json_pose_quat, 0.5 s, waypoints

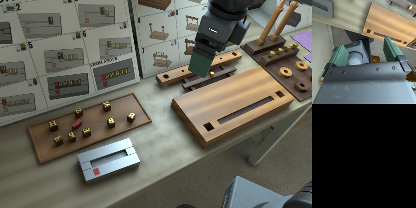R 352 -187 1044, -1 0 -100, -13 -99 0, 94. Camera 332 273 1389, 14 -63 -76, -91 -39 15
{"arm": {"position": [0.352, -0.187, 1.044], "rotation": [0.002, 0.998, -0.063, -0.003], "gripper": 0.094}}

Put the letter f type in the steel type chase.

{"arm": {"position": [0.422, -0.140, 0.988], "rotation": [0.002, 0.988, -0.152, -0.001]}}
